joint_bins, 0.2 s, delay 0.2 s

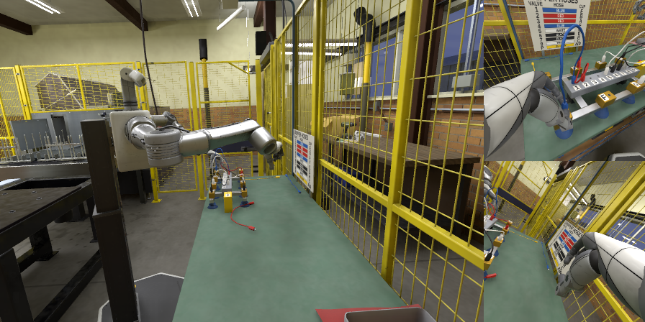R joints -1 87 4 107 126 -37 -43, 581 -471 1112, 36 31 -88, 67 57 48, 13, tips 16 31 122, 18 71 123, 7 47 80, -11 44 72. L joints 68 73 -105 105 -16 15 132, 544 187 951, -30 -48 -82, -86 52 1, 1, tips 18 -39 122, 19 -64 123, 7 -48 67, -11 -46 60. Torso joints 790. Base. Camera -4 -1354 1369, 42 88 -22, 90 -44 -4

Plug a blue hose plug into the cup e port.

128 128 128 128 128 128 128 31 128 128 128 128 128 128 128 128 128 128 128 128 128 128 128 128 128 128 128 0 128 128 128 128 128 128 128 128 128 128 128 128 128 128 128 128
